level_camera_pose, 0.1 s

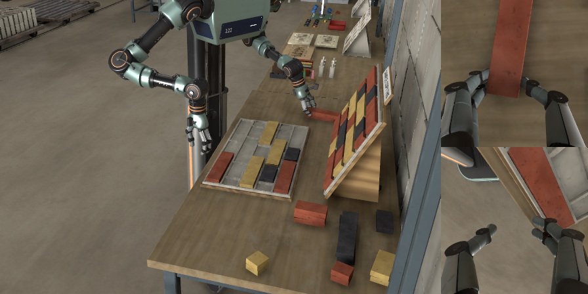R -80 837 1534, 0 100 0, 65 0 -76, 59, tips 0 -39 145, 12 37 146, -12 38 146. L 433 904 2006, 41 91 -8, -36 8 -93, 43, tips 0 16 145, 12 -45 149, -12 -45 151. Base. Camera 1791, 0 48 88, 100 0 0
R480709634500600500565500424059t500500500i500500500m500500500 L608726752541591492464508407043t500500500i500500500m500500500 B500500500

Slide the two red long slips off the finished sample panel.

L607726752541591492464508407028t500484493i500520498m500513500
